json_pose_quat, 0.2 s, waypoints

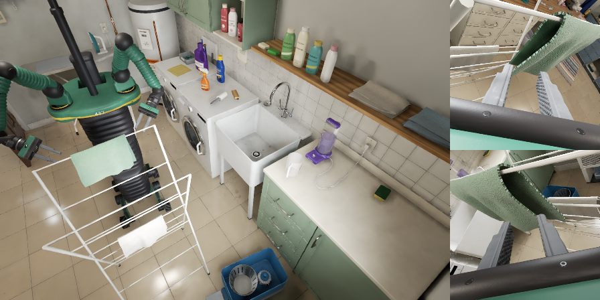R 516 -241 1260, 46 75 -47, 64 -65 -41, 36. L 466 195 1245, 60 -66 -44, -51 -75 43, 36. Base. Camera 1660 175 2173, -63 30 -72, 44 90 -1
{"right": {"position": [0.516, -0.241, 1.260], "rotation": [0.353, -0.827, -0.226, -0.374], "gripper": 0.036}, "left": {"position": [0.466, 0.195, 1.245], "rotation": [0.327, 0.838, -0.141, 0.414], "gripper": 0.036}, "base": [0.000, 0.000, 0.000]}

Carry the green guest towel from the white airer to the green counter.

{"right": {"position": [0.528, -0.237, 1.218], "rotation": [0.387, -0.776, -0.264, -0.422]}, "left": {"position": [0.475, 0.190, 1.209], "rotation": [0.350, 0.796, -0.178, 0.462]}}
